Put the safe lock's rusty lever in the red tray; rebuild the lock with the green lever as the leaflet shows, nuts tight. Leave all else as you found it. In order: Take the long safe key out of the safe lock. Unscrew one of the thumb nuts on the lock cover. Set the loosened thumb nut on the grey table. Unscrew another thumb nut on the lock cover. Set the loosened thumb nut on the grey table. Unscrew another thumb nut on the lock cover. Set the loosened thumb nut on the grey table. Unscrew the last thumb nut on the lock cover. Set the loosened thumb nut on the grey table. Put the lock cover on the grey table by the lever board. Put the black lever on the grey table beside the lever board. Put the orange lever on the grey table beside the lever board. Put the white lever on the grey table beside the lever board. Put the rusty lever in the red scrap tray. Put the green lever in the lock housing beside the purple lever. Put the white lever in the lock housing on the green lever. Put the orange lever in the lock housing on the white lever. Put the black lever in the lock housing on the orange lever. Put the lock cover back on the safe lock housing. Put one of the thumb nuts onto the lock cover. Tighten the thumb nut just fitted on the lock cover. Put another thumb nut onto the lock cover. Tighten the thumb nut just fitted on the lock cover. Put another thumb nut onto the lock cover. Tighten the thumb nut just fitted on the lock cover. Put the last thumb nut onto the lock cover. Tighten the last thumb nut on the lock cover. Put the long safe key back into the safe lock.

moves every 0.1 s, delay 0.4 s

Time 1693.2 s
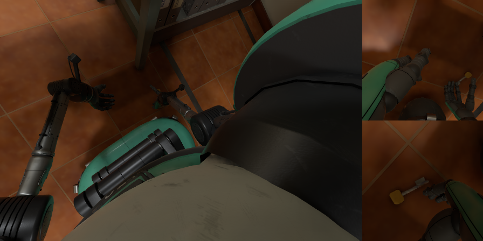C570 R536720301460572557539570440096t515488623i521606624m504607625r488607621l471604602e555593253 L490674284591542505542409503000t565404579i523420605m505416611r487421606l468431591e454591207 E460562

R503503501
R506501501
R507500501
R509500500
R510500501
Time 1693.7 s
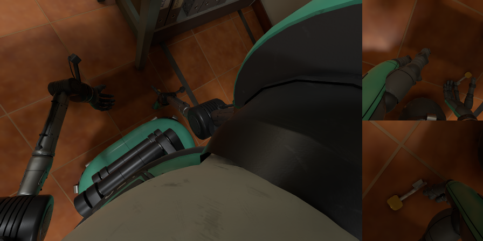C570 R537723301462572558535569437096t515488623i521606624m504607625r488607621l471604602e553593259 L490674285591542505542409503000t565404579i523420605m505416611r487421606l468431591e454591207 E460562

R510500502
R510500502
R510500503
R510500503
R509500504
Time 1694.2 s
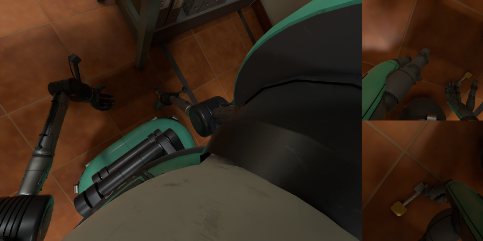C570 R542723302462572558536569437096t515488623i521606624m504607625r488607621l471604602e555593260 L490674285591542505542409503000t565404579i523420605m505416611r487421606l468431591e454591207 E460562

R507499499
R505498494
R506499489
R509500489
R511500493
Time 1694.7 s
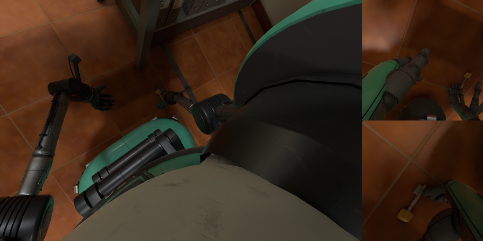C570 R547723303462572558536569437096t515488623i521605624m504607625r488607621l471604602e557593261 L490674285591542505542409503000t565404579i523420605m505416611r487421606l468431591e454591207 E460562

R512500498
R511500503
R509501504
R506501505
R504500504
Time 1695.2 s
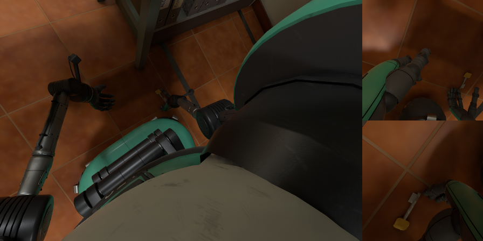C570 R551723299462572558535569437096t515488623i521605624m504607625r488607621l471604602e561592257 L490674285591542505542409503000t565404579i523420605m505416611r487421606l468431591e454591207 E460562

R502500502
hold
hold
hold
hold
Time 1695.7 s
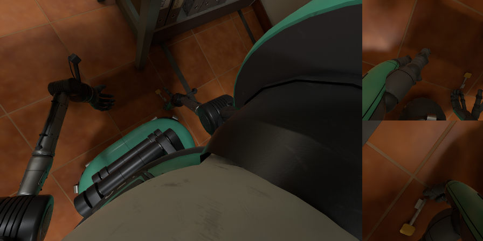C570 R555723301462572558536569437096t515488623i521605624m504607625r488607621l471604602e561592261 L490674284591542505542409503000t565404579i523420605m505416611r487421606l468431591e454591207 E460562

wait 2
B501500500
B502501500
B503501500
B503500500
B503500500
B503500500
B504500500
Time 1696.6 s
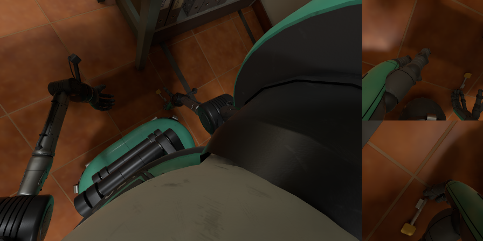C570 R554724301462572558536569437096t515488623i521605624m504607625r488607621l471604602e561592261 L490674284591542505542409503000t565404579i523420605m505416611r487421606l468431591e454591207 E460562

B504500501
B504501500
B505501500
B505501500
B505500500
